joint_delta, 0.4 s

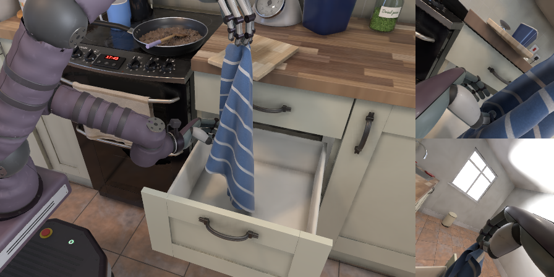R joints 61 14 57 72 73 -108 -92, 405 -653 1088, -26 -52 -81, -37 -72 59, 0, tips 13 42 138, 21 44 141, 4 48 141, -13 43 136, -28 45 121. L joints -72 91 1 40 76 -42 10, 434 -613 772, 32 -91 -26, -95 -33 0, 35, tips 15 -17 140, 21 -65 141, 4 -68 141, -12 -67 136, -27 -70 121. Torso joints 329. Camera -300 -817 1391, 72 26 -64, 34 -94 0

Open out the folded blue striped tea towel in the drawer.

R500500500500500500500500t505528486i497482490m501488494r500500500l500500500 L500500500500500500500484t500492500i500510500m500509500r500508500l500508500
